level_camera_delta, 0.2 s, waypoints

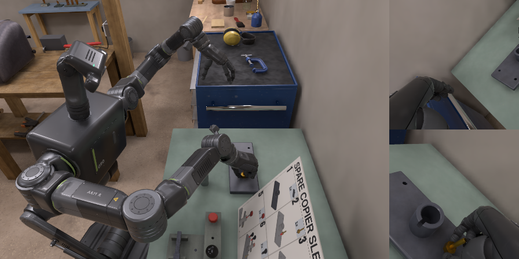R 135 762 654, 1 100 6, 98 -2 19, 9, tips 16 31 124, 16 64 125, 7 45 70, -10 42 61, -22 41 55. L 61 558 995, 0 100 0, -95 0 31, 96, tips 15 12 123, 21 -106 124, 4 -106 125, -13 -107 122, -28 -104 102. Base. Camera 1617, -4 64 77, 100 6 0

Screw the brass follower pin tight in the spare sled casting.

R500500501500500500505t498497500i501504500m500500499r500500499l500500500 L500500500
